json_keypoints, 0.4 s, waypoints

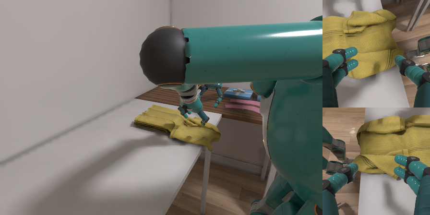R 384 -200 895, 0 69 -72, 100 5 5, 60, tips 0 -39 145, 12 38 147, -12 38 147. L 381 -4 895, 2 -61 -79, -95 24 -21, 61, tips 0 39 145, 12 -39 147, -12 -39 147. Base. Camera 158 694 1229, 44 -82 -37, -88 -48 -1
{"right": {"points": [384.0, -283.3, 981.0, 344.5, -201.9, 892.6, 424.2, -198.3, 896.4], "thumb": [0.0, -39.0, 145.3], "index": [11.5, 38.0, 146.5], "middle": [-11.5, 38.0, 146.5]}, "left": {"points": [377.7, 68.8, 990.7, 342.3, 5.6, 886.9, 418.7, -13.7, 903.9], "thumb": [0.0, 39.1, 145.3], "index": [11.5, -38.7, 146.6], "middle": [-11.5, -38.7, 146.5]}, "base": [0.0, 0.0, 0.000]}

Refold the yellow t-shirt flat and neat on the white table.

{"right": {"points": [395.9, -286.5, 978.2, 362.9, -195.5, 898.4, 432.5, -212.3, 883.9], "thumb": [0.0, -36.4, 145.5], "index": [11.5, 35.3, 146.7], "middle": [-11.5, 35.2, 146.7]}, "left": {"points": [393.2, 35.3, 1003.2, 362.3, -17.4, 892.9, 439.6, -12.6, 896.2], "thumb": [0.0, 35.6, 145.3], "index": [11.5, -35.3, 146.6], "middle": [-11.5, -35.3, 146.5]}}
